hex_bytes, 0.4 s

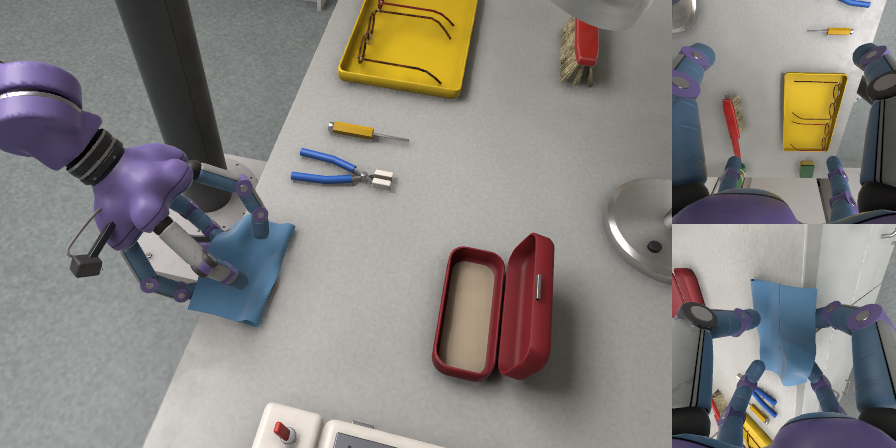R -137 604 387, 63 76 -17, -34 46 82, 84, tips 0 -52 179, 52 0 179, 0 52 179, -52 0 179. L 193 324 685, 0 100 0, -85 0 -53, 195, tips 0 110 179, 110 0 179, 0 -110 179, -110 0 179. Camera 622, 0 81 59, 100 0 0

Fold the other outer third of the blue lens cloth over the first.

7D07CD7AD7D9823807922800800800800800800800800800800800800800801800800800800000800800800800800800800800800800800800
